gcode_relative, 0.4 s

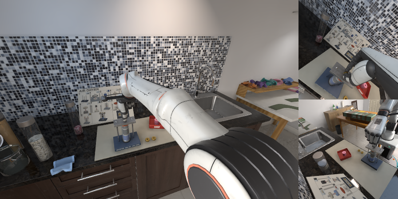R 636 143 197, 3 0 -100, 98 18 3, 0, tips 23 53 177, 23 80 179, 9 64 89, -14 61 80, -31 59 72. Camera 30 136 618, 86 -20 -46, -23 -97 0

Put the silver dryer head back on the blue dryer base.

G91 G1 X-0.4 Y0.0 Z-5.0
